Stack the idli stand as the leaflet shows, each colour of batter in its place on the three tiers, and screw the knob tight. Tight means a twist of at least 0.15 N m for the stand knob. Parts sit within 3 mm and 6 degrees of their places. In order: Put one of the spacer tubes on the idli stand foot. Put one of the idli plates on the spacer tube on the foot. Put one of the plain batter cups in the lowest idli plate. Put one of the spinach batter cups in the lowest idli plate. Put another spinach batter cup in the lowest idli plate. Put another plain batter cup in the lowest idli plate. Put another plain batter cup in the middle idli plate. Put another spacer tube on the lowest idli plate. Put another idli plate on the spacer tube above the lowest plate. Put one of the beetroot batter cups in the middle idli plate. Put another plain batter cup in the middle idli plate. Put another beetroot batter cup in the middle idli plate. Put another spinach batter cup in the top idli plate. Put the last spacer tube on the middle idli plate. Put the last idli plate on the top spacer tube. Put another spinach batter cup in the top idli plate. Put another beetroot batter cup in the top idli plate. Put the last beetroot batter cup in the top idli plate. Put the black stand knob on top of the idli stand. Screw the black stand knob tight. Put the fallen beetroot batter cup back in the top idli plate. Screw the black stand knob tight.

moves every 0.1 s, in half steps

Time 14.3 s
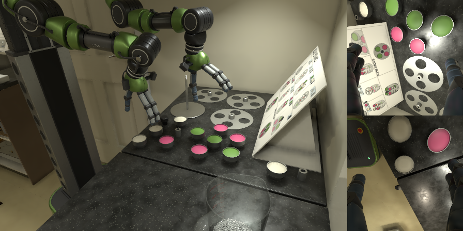C529 R464591425500600500574500433126t500425646i512574647m488574647e398510438 L525579432535588468435548559126t500575645i512426647m488426647e452516498

R496498501 L496498501
B502501502
B509504507
B518508515
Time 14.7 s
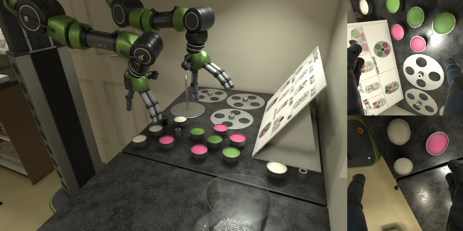C529 R467590426500600500575500434126t500425646i512574647m488574647e400510438 L528578434536588468434548558126t500575645i512426647m488426647e454516499

B527513522
B534516528
B540519533
B543521537
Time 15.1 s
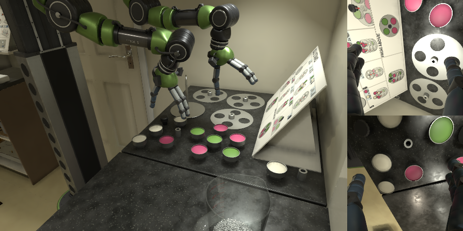C529 R492591431500600500581500441126t500425646i512574647m488574647e422509438 L552579445538588472429548552126t500575645i512426647m488426647e470516502

B545523538
B545523538
B544522538
B541520535
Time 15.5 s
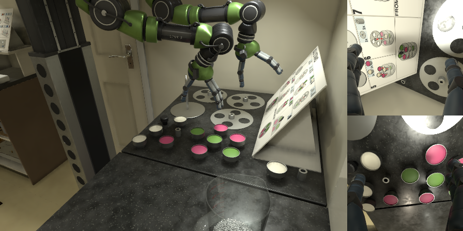C529 R521591443500600500587500451126t500425646i512574647m488574647e450510441 L579579463541588476424548543126t500575645i512426647m488426647e491516511

B537517531
R494496499 B530514525
B522511519
B514507512
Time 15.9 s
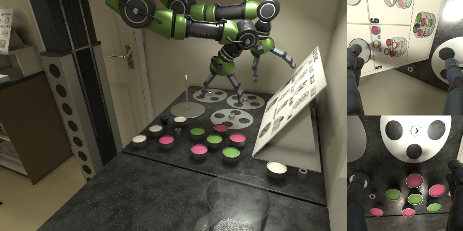C529 R539591451499600500590500457126t500425646i512574647m488574647e470510445 L596580476543588479421548538126t500575645i512426647m488426647e505517518

hold
hold
hold
hold
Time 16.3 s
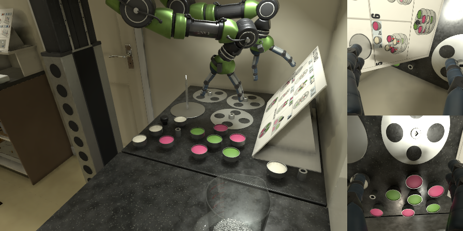C529 R538590452500600500590500457126t500425646i512574647m488574647e471510445 L595578476543588479421548538126t500575645i512426647m488426647e506517518

hold
L504502501
hold
hold
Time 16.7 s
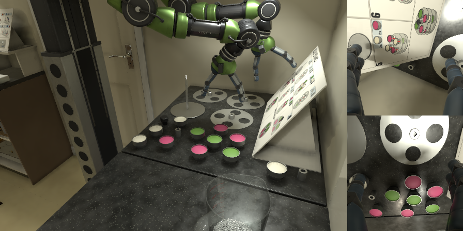C529 R540591452500600500590500457126t500425646i512574647m488574647e472509445 L596579476543588479421548538126t500575645i512426647m488426647e507516518

hold
hold
hold
hold
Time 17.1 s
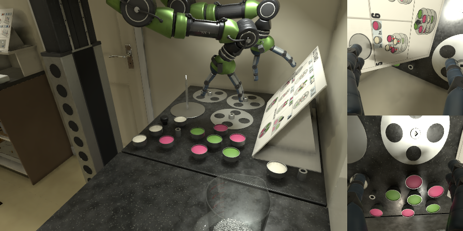C529 R539591452500600500590500457126t500425646i512574647m488574647e472510445 L595579476543588479421548538126t500575645i512426647m488426647e507516518

hold
R496500499500504498500t500501500i500499500m500499500 L492500503502504500500t500499500i500501500m500501500
R492502497498508498500t500502500i500498500m500498500 L487502508502510500500t500497500i500503500m500503500
R487504494497514496500t500505502i500496501m500496501 L478506515504518499500t500495502i500504502m500504502
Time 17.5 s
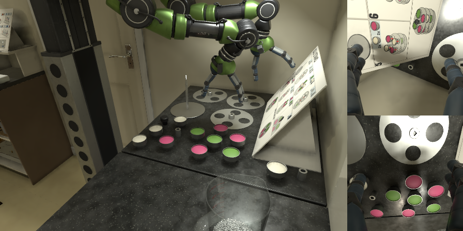C529 R539591451500600499589499455126t500427646i512572647m488572647e471511445 L595579477542588479422547541126t500573646i512428647m488428647e506517519

R483504492497520496500t500503500i500497500m500497500 L470508520506526499500t500497500i500503500m500503500
R479506491495524495500t500505501i500496501m500496501 L465510525508532497500t500495501i500504501m500504501
R479508491493530493500t500513503i500490503m500490503 L459512528510538497500t500487503i500510502m500510502
R476510489493534493500t500503499i500497499m500497499 L456514530510540497500t500497499i500503499m500503499
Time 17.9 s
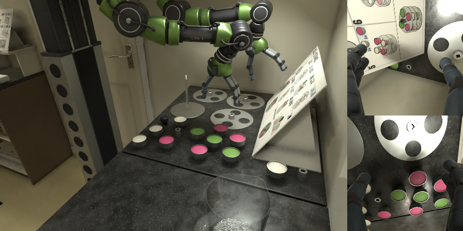C529 R536592450503600496582495443112t500436648i512565649m488565649e465517444 L589581481539588475432546556112t500564648i512435648m488435648e501521521

R476510487493536493500 L452514531510542497500
R476510485493536493500t500498498i500501498m500501498 L452516531509544495500t500502497i500500498m500500498
R478510485491536493500t500502499i500498499m500498499 L454516531511544494500t500499500i500501500m500501500
R476512487491538493500i500496500m500496500 L453514529511544492500t500486502i500510502m500510502
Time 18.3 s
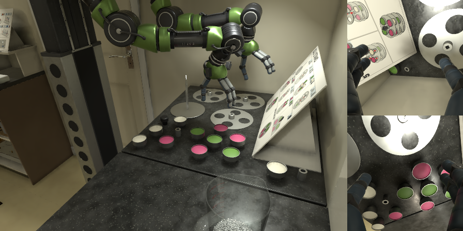C529 R533594448505599490568489427110t500436646i512563647m488563647e457523444 L582584486535589470449544574111t500564646i512436647m488436647e493528525

R476512487489538493500t500503500i500496500m500496500 L453512529509544493500t500495500i500504500m500504500
R476512487489538495500t500504500i500496500m500496500 L451514529507544493500
R478512485489536495500t500504500i500496500m500496500 L454514531507544493500t500500499i500501499m500501499
R476512485490536497500t500504500i500496500m500496500 L454516533509542491500t500498499i500502499m500502499
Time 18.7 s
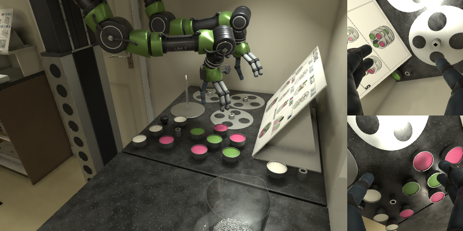C529 R530597445505598483550483415101t500440646i512559647m488559647e450528444 L574587491530589466472543586100t500559646i512441647m488441647e484533530

R476512485492536499500t500504500i500496500m500496500 L454516533509542491500t500496500i500503500m500503500
R474510485492538501500t500504500i500495500m500495500 L454516533509542491500t500496500i500504500m500504500
R470510486494538503500t500508500i500492500m500492500 L456516534509542493500t500495500i500504500m500504500
R468510488497538505500t500504500i500495500m500495500 L458516534509542493500i500504500m500504500
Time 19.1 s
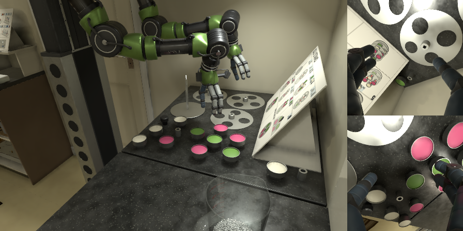C529 R525599443500598478531479407089t500447646i512552647m488552647e445530444 L567590496526590464495539592091t500553646i512446647m488446647e475537534

R466510489499538508500t500507500i500495500m500495500 L459516536511542494500t500496500i500504500m500504500
R464510489501538510500t500504500i500495500m500495500 L459516536511540494500t500496500i500504500m500504500
R462508489504538512500t500504500i500495500m500495500 L459516536513540492500t500495500i500504500m500504500
R458506490506538511500t500504500i500495500m500495500 L459516536513538492500t500496500i500504500m500504500
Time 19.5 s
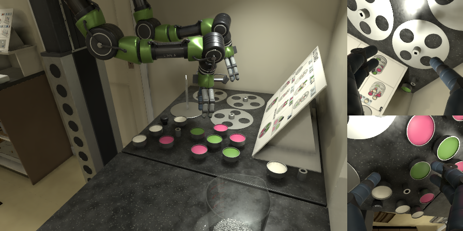C529 R520600441490598480511481402078t500451646i512547647m488547647e442532443 L561592502521591464518532593081t500548646i512450647m488450647e467539538

R458504488508538513500t500504500i500495500m500495500 L457516536513538492500t500495500i500504500m500504500
R458504486510536513500t500504500i500495500m500495500 L457514538515538492500t500495500i500504500m500504500
R458506486510536513500t500504500i500495500m500495500 L455512539515538492500t500495500i500505500m500505500
R458508486510536513500t500504500i500495500m500495500 L457512538515538490500t500495500i500505500m500505500
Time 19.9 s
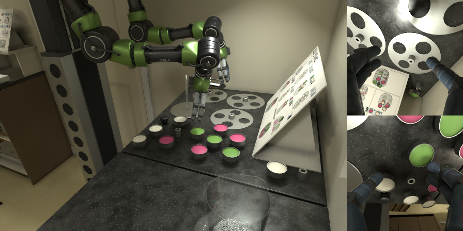C529 R513601439479597489492487401068t500456646i512541647m488541647e438534441 L554595508517593468540524589071t500543646i512455647m488455647e458540542

R458506488512538511500t500505500i500495500m500495500 L457514538513536488500t500495500i500505500m500505500
R456508488512538511500t500505500i500495500m500495500 L457516538513536488500t500495500i500505500m500505500
R456508488514538510500t500505500i500495500m500495500 L459518536511536488500t500495500i500505500m500505500
R458508486514538510500t500505500i500495500m500495500 L459518536510538486500t500496500i500505500m500505500
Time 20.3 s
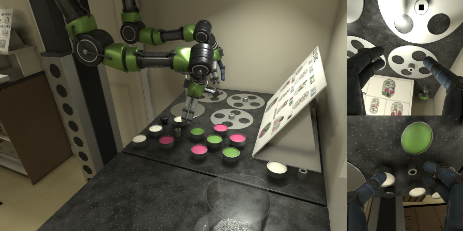C529 R506603437472596501471492405057t500462646i512536647m488536647e433535439 L547598515516594470559515580060t500537646i512460647m488460647e447541546

R458508486513538508500t500505500i500495500m500495500 L459518536510536486500t500495500i500505500m500505500
R460506487513536508500t500505500i500495500m500495500 L458516534510536484500t500496500i500505500m500505500
R462506489511534507500t500505500i500495500m500495500 L458516534508534487500t500495500i500505500m500505500
R466504491511530505500t500506500i500495500m500495500 L464514529506532487500t500497500i500505500m500505500
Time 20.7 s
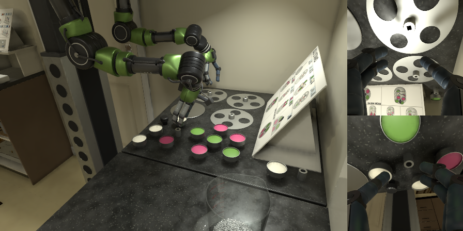C529 R499604435469594514452497412046t500468646i512530647m488530647e427537438 L540601520517594472575506566049t500532646i512466647m488466647e436540550

R469504494509526505500t500507498i500495499m500495499 L469514524505526489500t500497500i500505500m500505500
R477502493506520503500t500503500i500497500m500497500 L478510519505520489500t500495499i500503499m500503499
R483500494506514503500t500507498i500495499m500495499 L484508514503514492500t500489497i500507498m500507498
R492500497504508501500t500500501i500500501m500500501 L489504508501510496500t500501500i500502500m500502500
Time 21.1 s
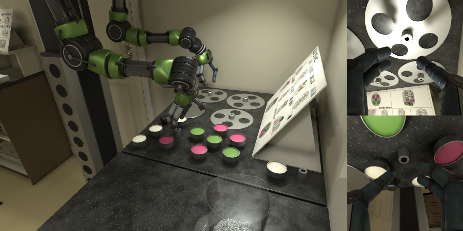C529 R496604435470593521443500418034t500474645i512526646m488526646e423538438 L537603523519594472582500557036t500525644i512472646m488472646e430539551

Ri500501500m500501500 Lt500503501
R498500500500502500500t500497501
hold
Lt500501500
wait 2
R498498500
R496498501 L498498500
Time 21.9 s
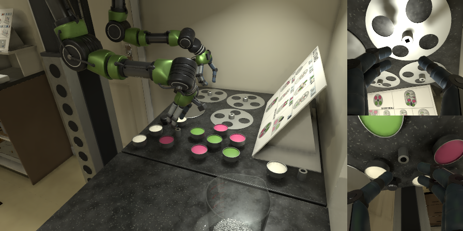C529 R496604434470593522442500419038t500472646i512527646m488527646e423538438 L537603524519594472583500556042t500530646i512471647m488471647e428538551

hold
R496498501
hold
hold
R498510502
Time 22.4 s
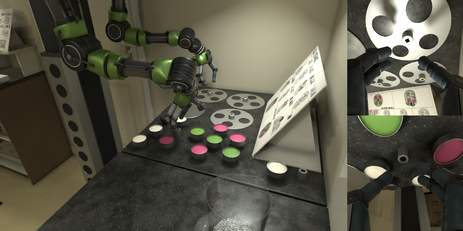C529 R495604434470593522442500419038t500472646i512527646m488527646e422538438 L536603524519594472583500556042t500530646i512471647m488471647e428538551

R499524506
R499536508
R499542508
R501544504
